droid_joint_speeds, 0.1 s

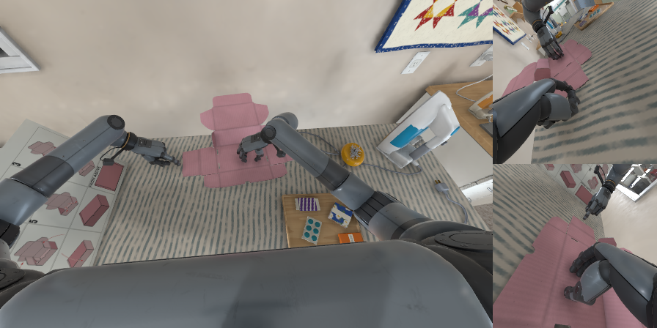R joints 22 28 -36 97 59 -68 -43, 515 -54 925, 1 0 -100, 16 99 0, 30, tips 17 23 124, 26 69 125, 6 70 124, -15 70 121. L joints 25 60 -37 87 101 -66 -75, 518 305 926, 1 0 -100, -9 100 0, 0, tips 35 -77 94, 30 -110 121, 6 -40 64, -13 -38 59. Torso joints 813. Base. Head -5 59. Camera 113 -4 1553, 51 -4 -86, -8 -100 0

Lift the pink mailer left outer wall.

[0.00, 0.00, 0.00, 0.00, 0.00, 0.00, 0.00, 0.60, -0.009, 0.002, 0.003, -0.001, 0.011, -0.006, 0.000, 0.000, 0.000, 0.000, 0.000, 0.000, 0.01, -0.01, 0.00, -0.02, 0.00, -0.01, -0.01, 1.00, 0.000, 0.000, 0.000, 0.000, 0.000, 0.000, 0.000, 0.000, 0.000, 0.000, 0.000, 0.000, 0.000, 0.000, 0.000, 0.00, 0.00, 0.00]
